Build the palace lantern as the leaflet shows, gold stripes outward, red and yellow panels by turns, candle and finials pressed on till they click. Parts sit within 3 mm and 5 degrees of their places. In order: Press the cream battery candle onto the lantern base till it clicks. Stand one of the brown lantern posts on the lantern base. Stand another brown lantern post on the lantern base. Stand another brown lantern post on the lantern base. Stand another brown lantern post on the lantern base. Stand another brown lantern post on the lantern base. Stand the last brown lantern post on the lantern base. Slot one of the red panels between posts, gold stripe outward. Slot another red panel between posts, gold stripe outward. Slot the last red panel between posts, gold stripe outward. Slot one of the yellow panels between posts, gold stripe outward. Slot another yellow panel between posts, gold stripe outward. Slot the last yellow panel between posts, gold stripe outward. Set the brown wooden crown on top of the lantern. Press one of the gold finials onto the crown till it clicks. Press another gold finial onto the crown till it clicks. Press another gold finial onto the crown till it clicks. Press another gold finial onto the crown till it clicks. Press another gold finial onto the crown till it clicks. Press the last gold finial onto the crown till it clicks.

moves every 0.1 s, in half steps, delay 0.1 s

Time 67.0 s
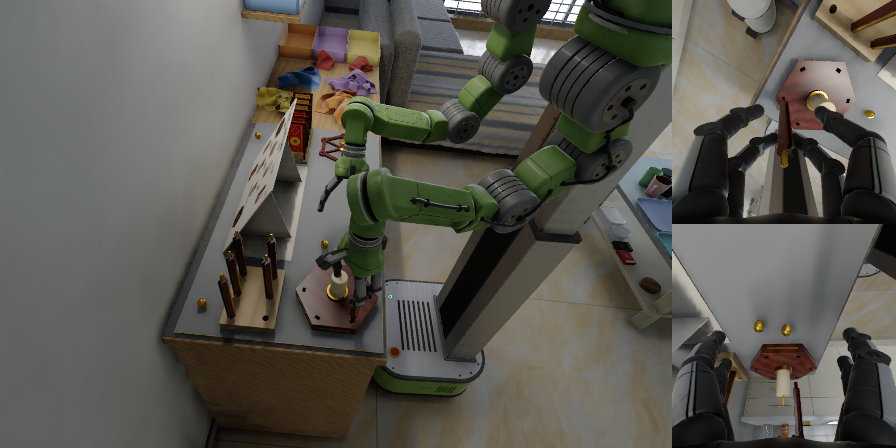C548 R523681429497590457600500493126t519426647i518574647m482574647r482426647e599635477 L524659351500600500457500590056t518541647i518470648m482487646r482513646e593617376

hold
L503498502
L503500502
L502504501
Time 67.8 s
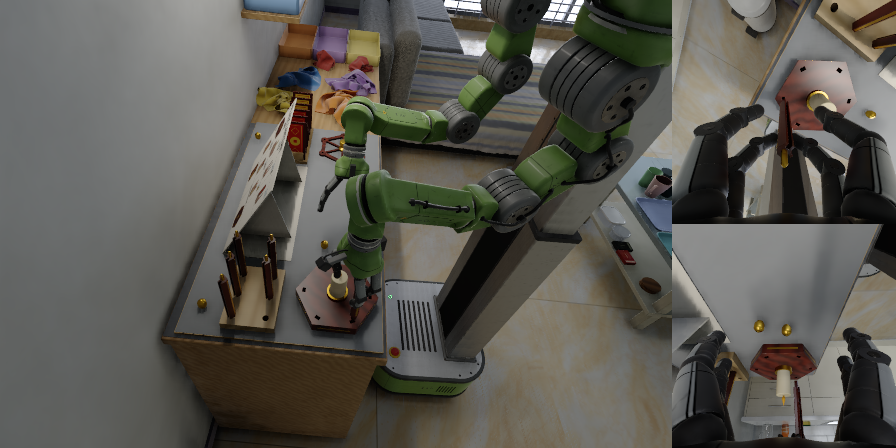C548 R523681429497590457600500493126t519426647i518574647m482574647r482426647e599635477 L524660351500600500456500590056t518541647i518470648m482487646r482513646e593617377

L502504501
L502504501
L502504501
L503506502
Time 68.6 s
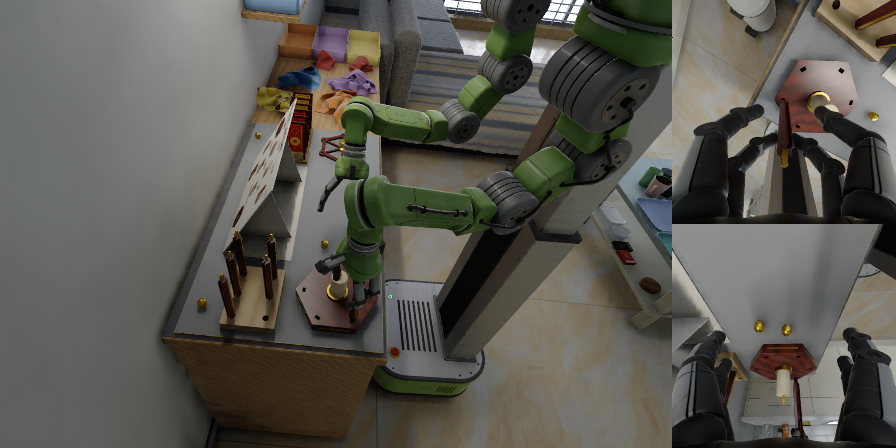C548 R523681429497590457600500493126t519426647i518574647m482574647r482426647e599635477 L523663352500600500456500590056t518541647i518470648m482487646r482513646e593619377

L502506501
L502498501
hold
hold
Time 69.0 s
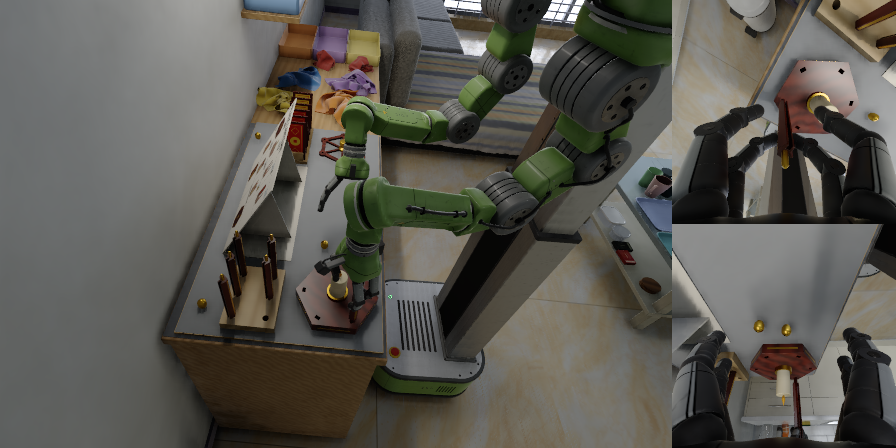C548 R523681429497590457600500493126t519426647i518574647m482574647r482426647e599635477 L523663352500600500456500590056t518541647i518470648m482487645r482513646e593619377

hold
hold
hold
L506496499
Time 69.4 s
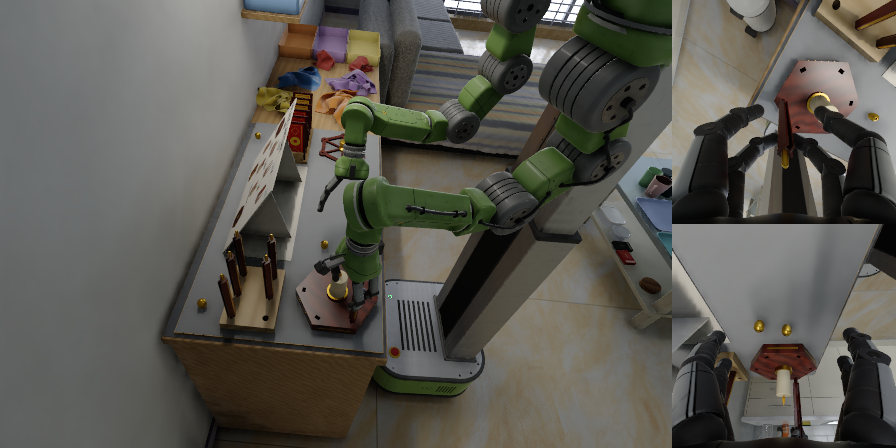C548 R523681429497590457600500493126t519426647i518574647m482574647r482426647e599635477 L523663352500600500456500590056t518541647i518470648m482487645r482513646e593619377

L504494498
L504492498
L501492498
hold
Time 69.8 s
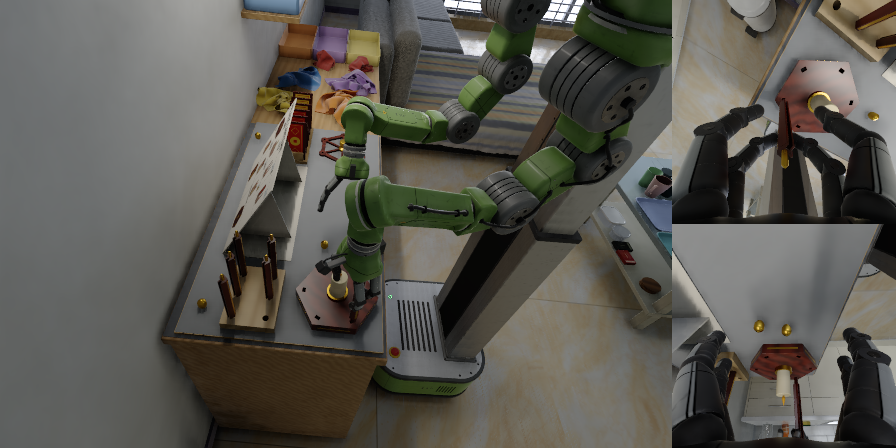C548 R523681429497590457600500493126t519426647i518574647m482574647r482426647e599635477 L524662351500600500456500590056t518541647i518470648m482487645r482513646e594618377

L502498501
hold
hold
hold
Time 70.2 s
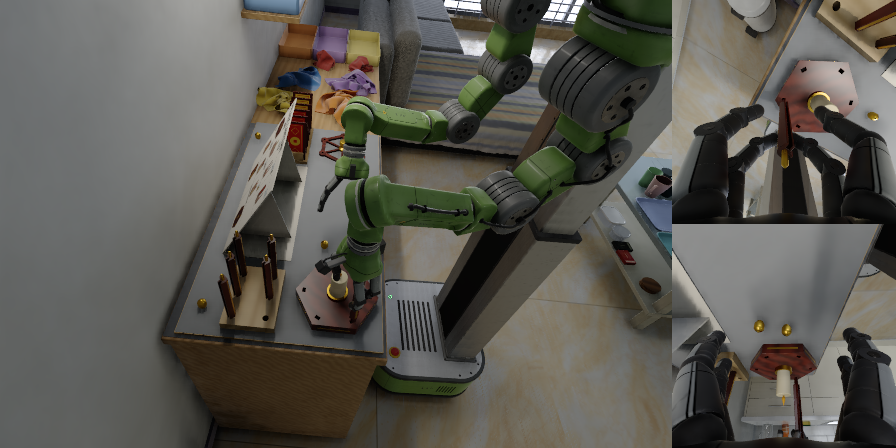C548 R523681429497590457600500493126t519426647i518574647m482574647r482426647e599635477 L524662351500600500456500590056t518541647i518470648m482487645r482513646e593618377

L502502501
hold
L502502501
L502502501
hold
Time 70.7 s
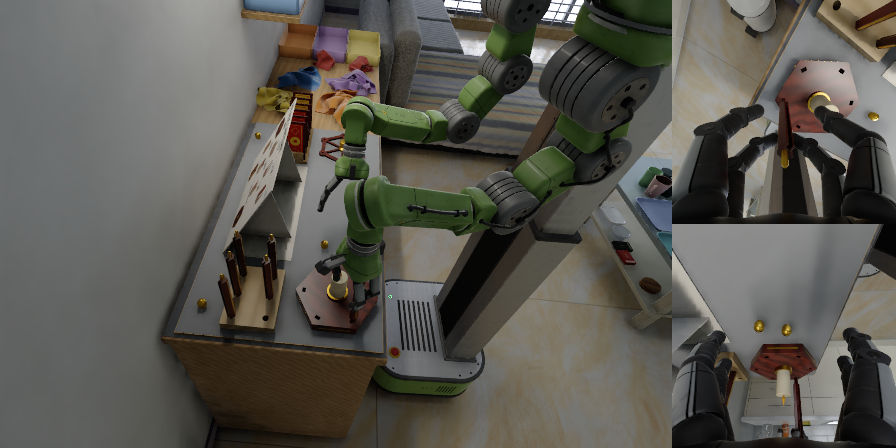C548 R523681429497590457600500493126t519426647i518574647m482574647r482426647e599635477 L524663351500600500456500590056t518541647i518470648m482487645r482513646e593618377

L502500501
hold
L502500501
L503500502
L504500501
L506502499
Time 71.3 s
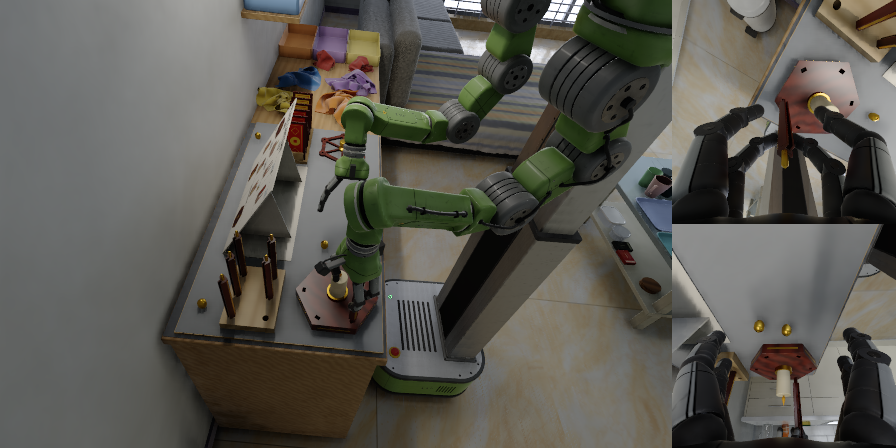C548 R523681429497590457600500493126t519426647i518574647m482574647r482426647e599635477 L523664351500600500456500590056t518541647i518470648m482487645r482513646e593619377

hold
L502498501
L502498501
hold
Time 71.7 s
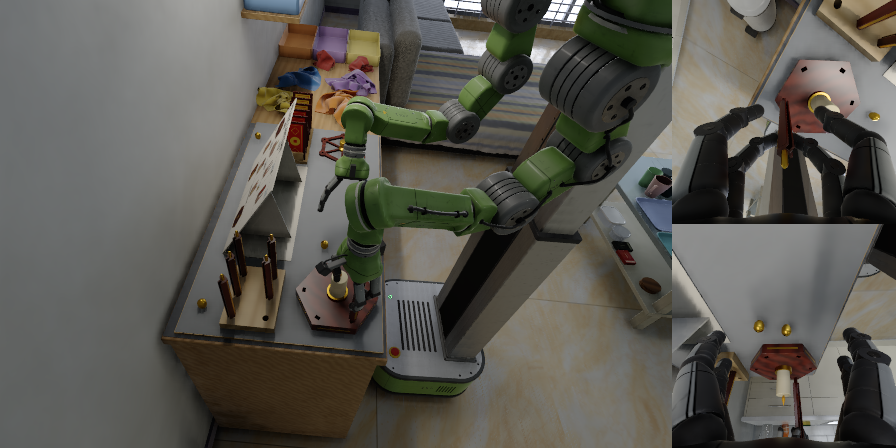C548 R523681429497590457600500493126t519426647i518574647m482574647r482426647e599635477 L524663351500600500456500590056t518541647i518470648m482487645r482513646e594619377

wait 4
L503500500
L503502500
L502504501
L502506501
